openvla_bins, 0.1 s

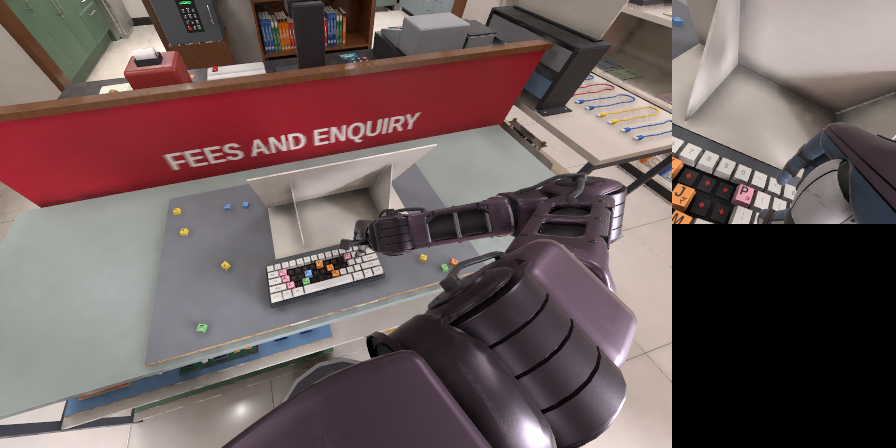R 52 60 616, -18 66 73, -6 -75 66, 14, tips 13 21 105, 13 58 106, 6 37 62, -9 34 56, -18 33 50. Base. Head -34 54. Camera 625, 0 -58 -81

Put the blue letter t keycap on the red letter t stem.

149 121 133 130 140 136 44 128 128 128 128 128 128 128 128 128 128 128 128 128 128 128 128 128 128 128 128
